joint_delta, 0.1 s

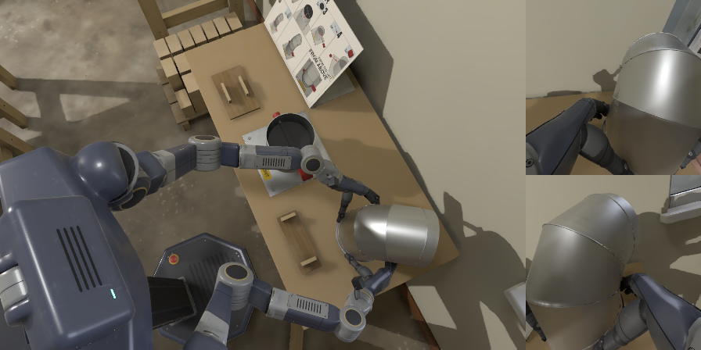R joints -42 38 84 82 20 -68 -17, 593 -142 893, 23 73 -64, 95 -30 0, 96, tips 15 -14 122, 20 108 123, 4 106 125, -13 106 122, -28 103 103. L joints 19 44 -57 56 80 -38 9, 622 -26 895, -12 -76 -64, -99 16 -1, 96, tips 14 14 122, 21 -108 123, 4 -106 125, -13 -107 122, -28 -103 103. Torso joints 632. Base. Camera 292 -112 1967, 10 28 -95, 92 -40 -2

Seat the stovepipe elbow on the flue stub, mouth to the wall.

R474523485539473468531495t505508502i503492503m500500500r500500500l500502500 L561496475591437471591496t506492503i503510503m500501500r500501500l500498500 B500500500
